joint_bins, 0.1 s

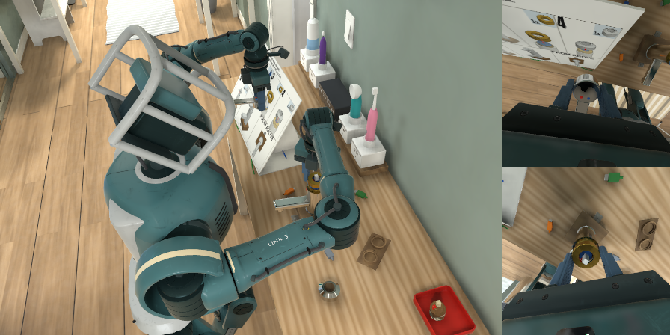R joints 92 -10 -89 75 -88 91 -148, 395 143 156, 0 0 -100, 80 -59 0, 48. L joints -20 88 48 126 106 -115 41, 288 388 263, -1 0 -100, 6 -100 0, 44. Torso joints 432. Base. Camera 163 -657 1062, 5 70 -71, 98 -16 -9

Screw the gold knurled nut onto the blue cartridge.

128 128 128 128 128 128 128 88 128 128 128 128 128 128 128 79 128 128 128 128
